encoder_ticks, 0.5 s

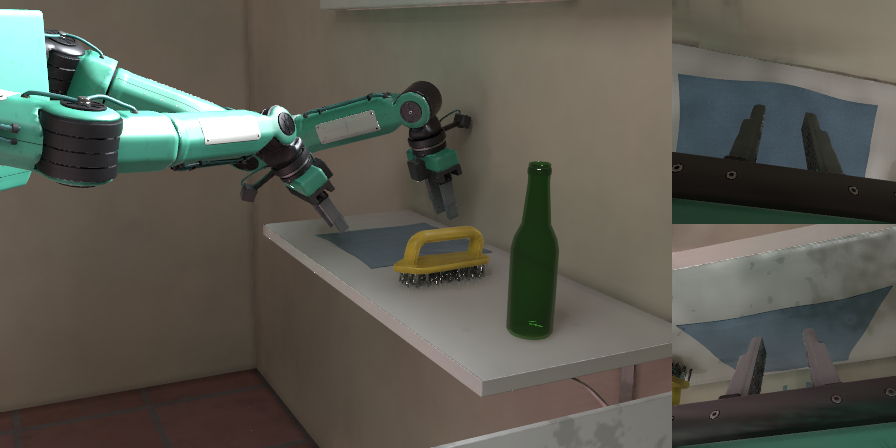R joints 79 -13 -91 65 -122 57 40, 629 311 924, 41 43 -81, -72 70 1, 36. L joints 61 32 -34 58 33 -95 50, 789 469 928, 22 22 -95, 71 -70 0, 36. Torso joints 630. Camera 1135 -956 1262, -36 90 -24, 93 37 0
2950,1896,1014,2788,655,2700,2503,36,2746,2412,1662,2709,2419,969,2617,36,630

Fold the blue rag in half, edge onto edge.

2916,1838,1005,2652,669,2641,2425,36,2710,2408,1657,2683,2388,1052,2625,36,630
